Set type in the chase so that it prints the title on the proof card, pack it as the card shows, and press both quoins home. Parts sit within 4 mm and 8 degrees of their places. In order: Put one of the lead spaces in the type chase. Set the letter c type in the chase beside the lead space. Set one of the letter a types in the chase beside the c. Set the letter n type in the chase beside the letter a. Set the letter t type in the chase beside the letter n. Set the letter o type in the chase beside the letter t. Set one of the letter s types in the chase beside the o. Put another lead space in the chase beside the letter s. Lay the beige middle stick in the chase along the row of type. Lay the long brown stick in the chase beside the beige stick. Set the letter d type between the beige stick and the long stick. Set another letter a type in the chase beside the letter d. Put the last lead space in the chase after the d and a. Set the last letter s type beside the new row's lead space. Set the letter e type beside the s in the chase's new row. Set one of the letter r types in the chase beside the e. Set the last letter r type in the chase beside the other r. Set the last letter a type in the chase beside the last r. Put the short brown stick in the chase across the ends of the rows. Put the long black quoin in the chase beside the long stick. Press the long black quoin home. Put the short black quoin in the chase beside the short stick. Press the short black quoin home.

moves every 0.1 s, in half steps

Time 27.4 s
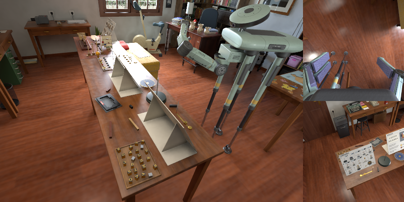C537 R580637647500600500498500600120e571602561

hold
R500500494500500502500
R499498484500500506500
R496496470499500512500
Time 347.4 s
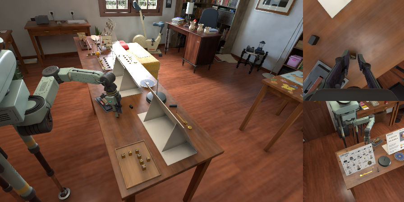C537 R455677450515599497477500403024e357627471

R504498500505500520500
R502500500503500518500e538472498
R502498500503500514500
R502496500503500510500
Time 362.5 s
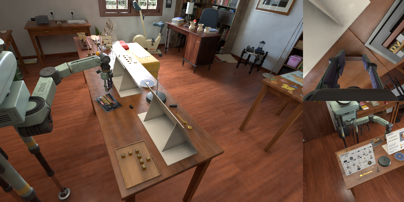C537 R422679527501600500467500406047e353628470

R502454496
R503454488500504502500
R510464465498510500500
R516480441498518500500e481486491
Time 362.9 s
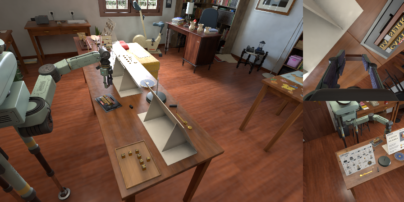C537 R424670524500600500464500407047e353623470

R523494418500524500500
R526500402500530500500e473494490
R530500398498532500500
R530498402496532500500e490498497
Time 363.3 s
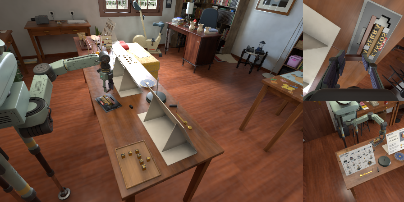C537 R429669505500600501446501416047e348622468

R528500404498530500500
R525500412498526500500
R521500423498524500500e502498500
R522500429498522500500
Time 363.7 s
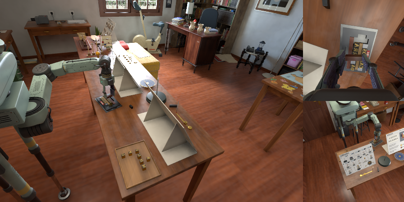C537 R434669488500600500432500427047e347621467

R516502441498518500500
R513508455498514500500
R508516473498508500500
R505524488e500506502
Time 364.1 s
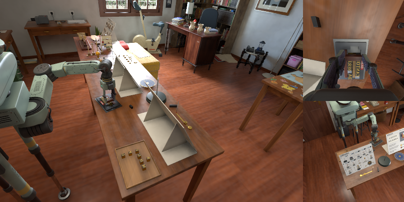C537 R437670477499600500423499436047e348622468

R502522496500502500500
R500516500
hold
R500504500
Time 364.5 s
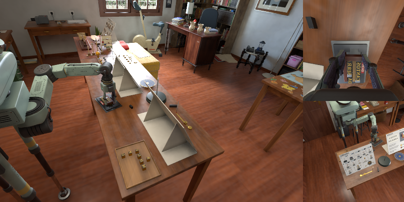C537 R437674476499600500422499437047e348623468

hold
R500500500
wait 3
R498502498500498498500
R498506498
